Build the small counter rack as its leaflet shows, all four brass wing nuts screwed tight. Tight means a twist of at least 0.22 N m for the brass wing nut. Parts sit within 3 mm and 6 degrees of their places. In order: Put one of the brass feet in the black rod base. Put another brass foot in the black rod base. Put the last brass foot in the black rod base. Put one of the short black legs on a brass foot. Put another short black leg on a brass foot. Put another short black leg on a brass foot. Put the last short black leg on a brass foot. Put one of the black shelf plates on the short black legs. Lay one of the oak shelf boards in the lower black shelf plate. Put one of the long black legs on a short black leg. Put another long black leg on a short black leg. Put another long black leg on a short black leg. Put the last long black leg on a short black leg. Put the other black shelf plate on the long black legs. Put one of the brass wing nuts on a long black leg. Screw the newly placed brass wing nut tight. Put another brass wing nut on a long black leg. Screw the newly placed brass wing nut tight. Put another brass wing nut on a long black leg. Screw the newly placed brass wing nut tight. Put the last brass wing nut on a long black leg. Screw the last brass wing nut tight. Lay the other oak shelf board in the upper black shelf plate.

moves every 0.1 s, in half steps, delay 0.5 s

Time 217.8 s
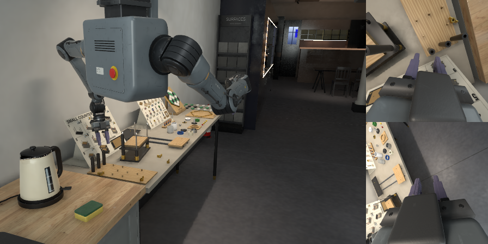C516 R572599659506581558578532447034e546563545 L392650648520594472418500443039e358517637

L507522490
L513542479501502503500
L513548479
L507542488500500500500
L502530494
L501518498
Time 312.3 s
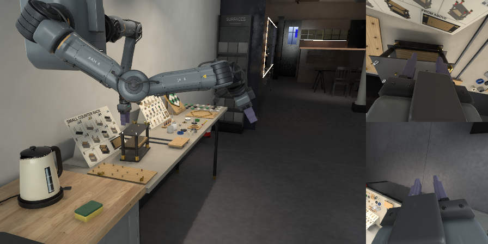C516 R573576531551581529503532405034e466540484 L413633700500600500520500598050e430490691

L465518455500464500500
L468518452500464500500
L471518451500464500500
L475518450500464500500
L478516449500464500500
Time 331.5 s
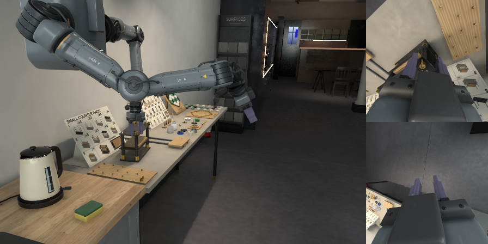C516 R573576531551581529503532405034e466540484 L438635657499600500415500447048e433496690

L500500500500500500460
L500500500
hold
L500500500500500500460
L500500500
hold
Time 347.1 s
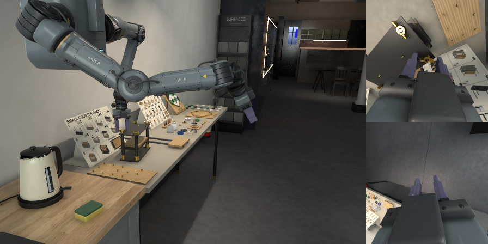C516 R573576531551581529503532405034e466540484 L416634664500600499415499447049e435494690

L500504459
L481504464
L463504474
L456502490
L458500506
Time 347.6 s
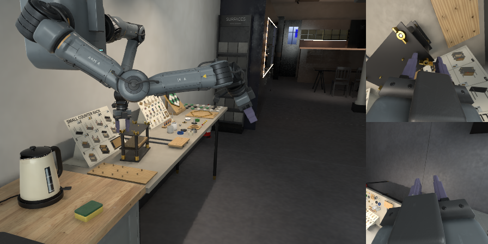C516 R573576531551581529503532405034e466540484 L418634661500600500415500447048e435495690

L461500525
L465500537
L475500548
L487500551
L509500541
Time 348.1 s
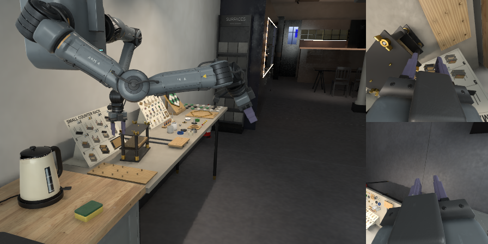C516 R573576531551581529503532405034e466540484 L412635653499600500415500447048e430500691

L522498531
L535498515
L542498498
L542500477
L539500460
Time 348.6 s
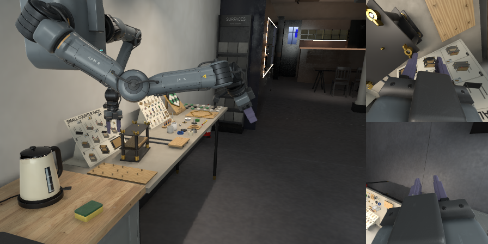C516 R573576531551581529503532405034e466540484 L405635663500600500415500447048e430498691

L530500450
L514500447
L491502459
L478502469
L467500486
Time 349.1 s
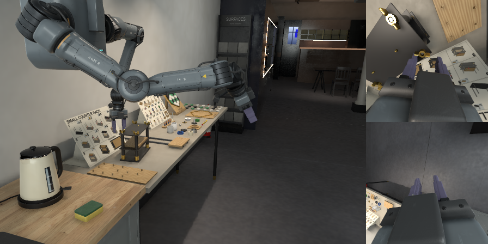C516 R573576531551581529503532405034e466540484 L412635665499600500415499447048e433496690

L457500504
L457500525
L462500538
L475498548
L491498553
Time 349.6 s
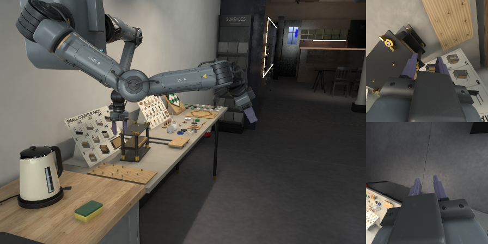C516 R574576531551581529503532405034e466540484 L414635654500600500415500447048e430499691

L511500541
L525500528
L535500510
L543500496
L542498477
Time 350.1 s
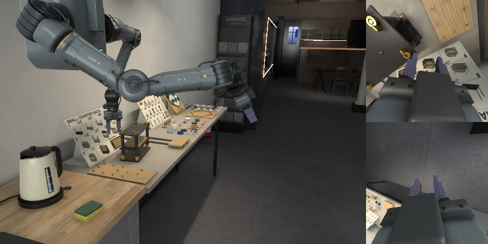C516 R573576531551581529503532405034e466540484 L404635662499600500415499447048e430498691

L538498462
L528500449
L511500448
L489500460
L474500474
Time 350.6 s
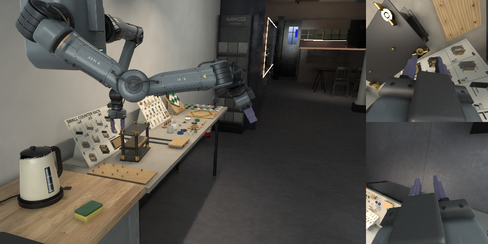C516 R573576531551581529503532405034e466540484 L411635666499600500415499447048e433496690

L463500489
L456502507
L460502528
L467500542
L477498549
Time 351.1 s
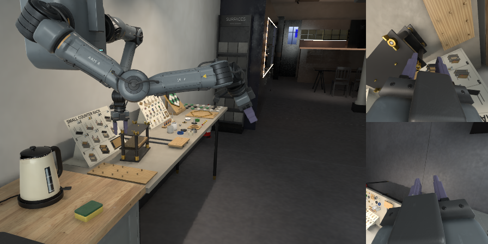C516 R574576531551581529503532405034e466540484 L415635654500600500415500447048e430499691

L491498551
L513500540
L528500527
L537500509
L543500492
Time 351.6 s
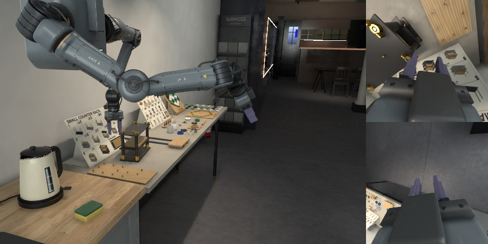C516 R574576531551581529503532405034e466540484 L406635658500600500415500448048e429499691

L540498472
L536498457
L524500449
L505502452
L485500463
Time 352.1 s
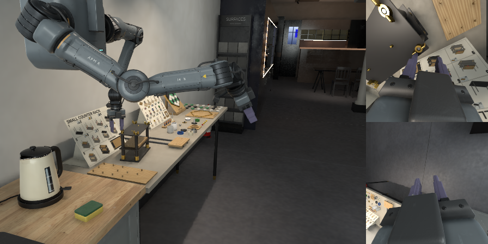C516 R573576531551581529503532405034e466540484 L409635666499600500415499447048e433496690

L472500475
L462500492
L457500510
L460500528
L467500542
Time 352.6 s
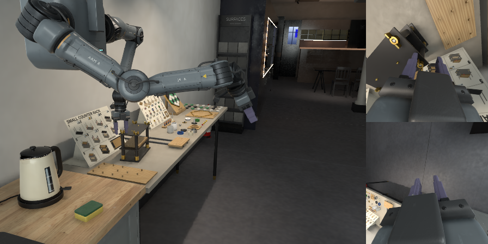C516 R573576531551581529503532405034e466540484 L416635656500600500415500447048e432497690

L479500550
L499500549
L517500538
L528498525
L538500508
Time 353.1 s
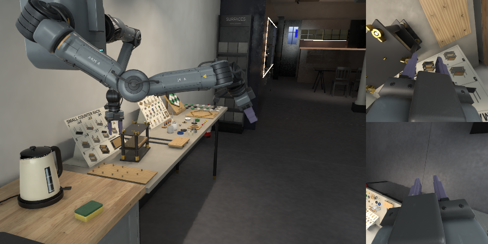C516 R574576531551581529503532405034e466540484 L407635657500600500415500447048e429499691

L544500488
L542500468
L536500457
L521502450
L504502460
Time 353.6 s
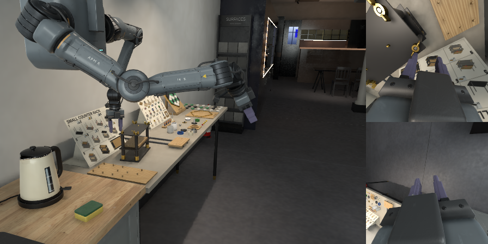C516 R573576531551581529503532405034e466540484 L407635666499600500415499448047e432496690

L505500487
L515500515
L508500536
L495500542
L493500527
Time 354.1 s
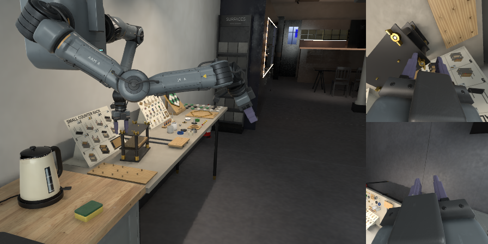C516 R574576531551581529503532405034e466540484 L416635657499600500415500447048e432498690

hold
hold
L498500499500500500460
L500500500500500500460
L500500500500500500460
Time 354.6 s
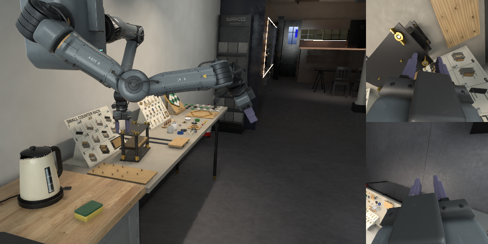C516 R573576531551581529503532405034e466540484 L417635662499600500415500447048e434495690

hold
hold
L500500500500500500465
hold
hold
hold
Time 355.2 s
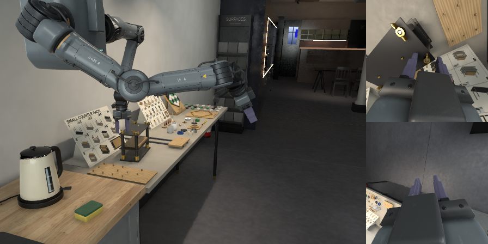C516 R573576531551581529503532405034e466540484 L417635664500600500415500447043e434495690

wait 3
L500500500500546500500
L500500500500592500500
L500500500500606500500
L500500500500606500500
L502498501500608500500
L502498501500608500500
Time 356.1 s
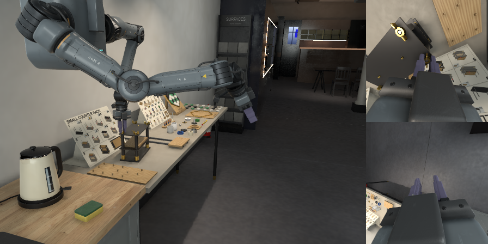C516 R573576531551581529503532405034e466540484 L417635664500600500415500447016e434495690

L502498501500608500500
L502498501500604500500
L502498501500592500500
L503498499498578499500
L503498499498572499500
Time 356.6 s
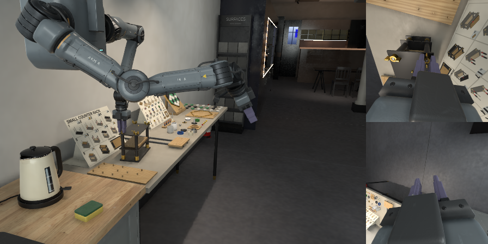C516 R573576531551581529503532405034e466540484 L416635663500600500408499539016e434495690

L503498499501572498500
L503498499501570498500
L503498499498570499500
L503498499498572499500
L501498498500572500500
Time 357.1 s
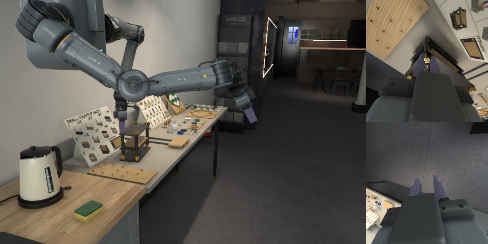C516 R573576531551581529503532405034e466540484 L417635664500600500474499597015e434495690

L501498498500572500500
L501498498500570500500
L500500500500480500500
hold
hold
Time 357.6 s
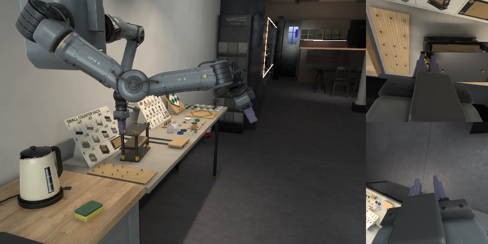C516 R573576531551581529503532405034e466540484 L417635664500600500540500592015e434495690

hold
hold
L500500500500498500521
hold
hold
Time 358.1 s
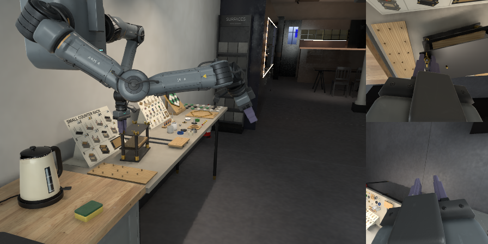C516 R573576531551581529503532405034e466540484 L417635664501600500555499583016e434495690

hold
hold
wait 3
L506476502
L514454504500498500500
L524456506497486501500
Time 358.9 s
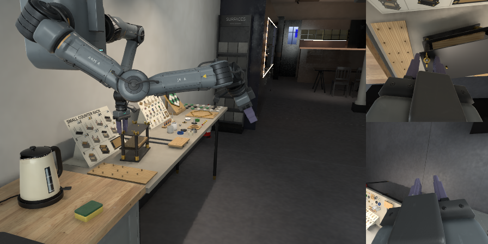C516 R573576531551581529503532405034e466540484 L417635664501600500555499584037e434495690

L531472504492472503500
L539482506490466504500
L548488510492464503500
L551490509492464503500
L550490506490464504500
L550490506490464504500
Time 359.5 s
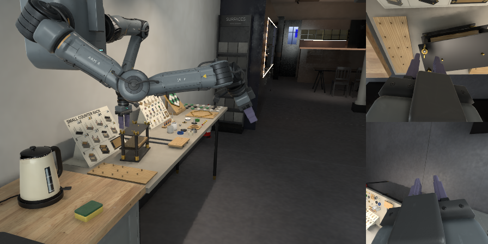C516 R573576531551581529503532405034e466540484 L420627664500600499548501588037e441488688

L552492505492466503500
L550492500492466503500
L551490498490464502500
L548490494490464504500
L550492491491464505500
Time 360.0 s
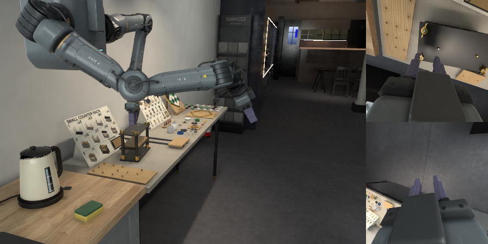C516 R573576531551581529503532405034e466540484 L433624666498599489515511598037e446481686

L549492488492464503500e503496497
L548492485490464502500
L548490484490466502500
L548490479490466502500
L547492477491464505500
